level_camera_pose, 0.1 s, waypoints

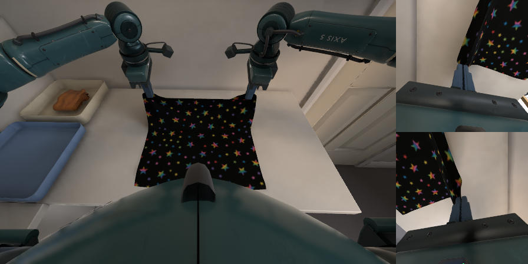R 170 314 409, 2 99 13, 11 -14 98, 2. L -164 314 418, -1 99 14, 6 14 -99, 2. Base. Head 0 52. Camera 1251, 0 78 62, 100 0 0
R543578352502599513511486598002 L459578354499599514506514401002 B500500500 E500500

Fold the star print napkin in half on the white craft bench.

R543578352502599513512487598001 L459578354500599514507514401003 B473501500 E501499
